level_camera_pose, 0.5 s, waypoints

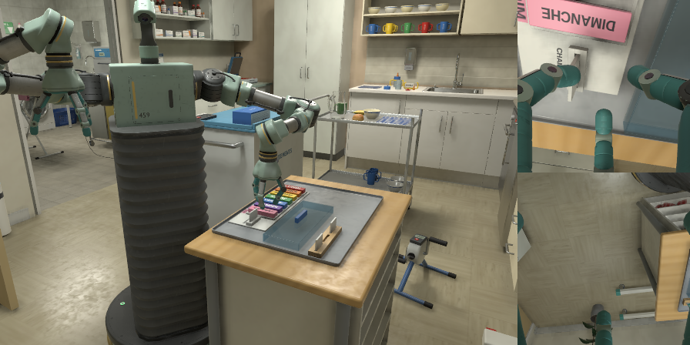R -489 192 967, 0 100 0, 93 0 37, 142, tips 0 -82 147, 71 41 147, -71 41 147. L 22 496 1192, -4 100 3, 98 4 19, 48, tips 0 33 147, 28 -16 147, -28 -16 146. Base. Camera 584, 0 31 95, 100 0 0
R378548492500600500593500537142t500500500i500500500m500500500 L505624548496600503598504519048t500500500i500500500m500500500 B500500500

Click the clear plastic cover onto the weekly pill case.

L536626548500600500587501451050i501499500m499500500
